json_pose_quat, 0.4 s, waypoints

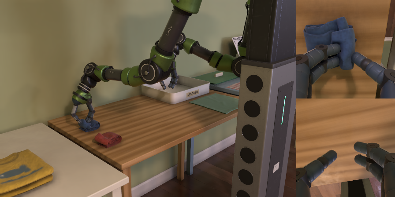R 431 -27 162, 0 0 -100, -13 -99 0, 27, tips 0 -22 146, 12 21 146, -12 21 146. L 586 389 45, 0 0 -100, 16 99 0, 17, tips 0 17 143, 12 -16 145, -12 -17 145. Base. Camera -612 1091 589, 69 -65 -31, -69 -73 -1
{"right": {"position": [0.431, -0.027, 0.162], "rotation": [0.001, 0.998, -0.064, 0.000], "gripper": 0.027, "thumb": [0.000, -0.022, 0.146], "index": [0.012, 0.021, 0.146], "middle": [-0.012, 0.021, 0.146]}, "left": {"position": [0.586, 0.389, 0.045], "rotation": [0.002, -0.083, -0.997, -0.001], "gripper": 0.017, "thumb": [0.000, 0.017, 0.143], "index": [0.012, -0.016, 0.145], "middle": [-0.012, -0.017, 0.145]}, "base": [0.000, 0.000, 0.000]}

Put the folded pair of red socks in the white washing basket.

{"right": {"position": [0.431, -0.028, 0.162]}, "left": {"position": [0.577, 0.396, 0.080], "rotation": [0.000, 0.032, -1.000, -0.001], "gripper": 0.041, "thumb": [0.000, 0.030, 0.145], "index": [0.012, -0.028, 0.146], "middle": [-0.012, -0.029, 0.146]}}
